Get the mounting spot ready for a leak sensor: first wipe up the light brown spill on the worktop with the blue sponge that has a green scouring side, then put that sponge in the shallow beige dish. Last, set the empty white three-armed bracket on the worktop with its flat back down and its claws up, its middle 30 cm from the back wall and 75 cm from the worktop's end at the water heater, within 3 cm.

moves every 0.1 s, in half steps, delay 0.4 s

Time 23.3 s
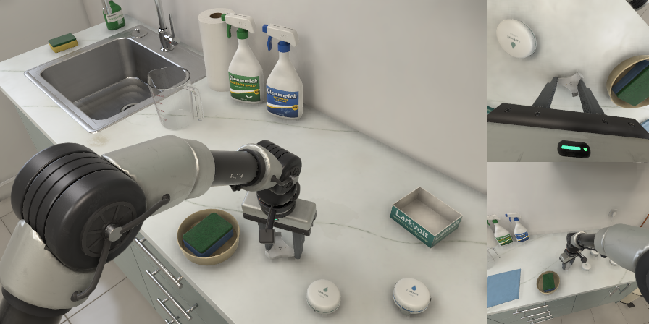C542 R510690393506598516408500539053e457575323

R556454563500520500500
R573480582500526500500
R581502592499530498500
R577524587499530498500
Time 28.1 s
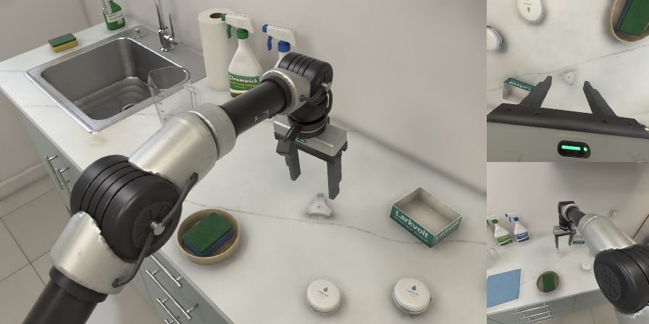C542 R527662413511598513423500564082e462590336

hold
hold
hold
hold
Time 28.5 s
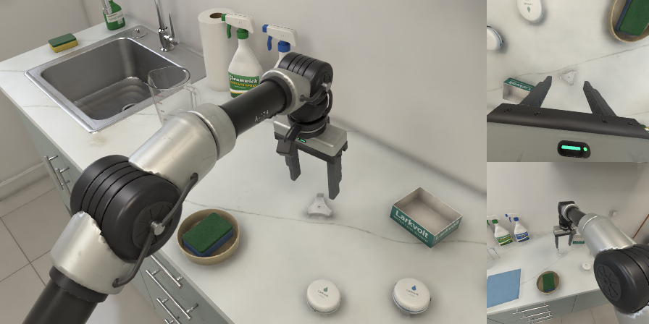C542 R527662413511598513423500564082e462590336

hold
hold
hold
hold
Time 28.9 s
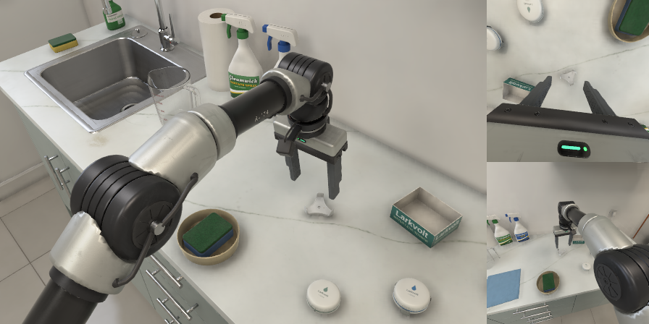C542 R527662413511598513423500564082e462590336

hold
hold
hold
hold
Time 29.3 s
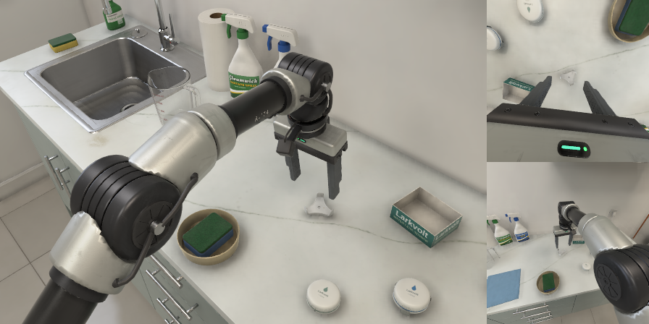C542 R527662413511598513423500564082e462590336

done
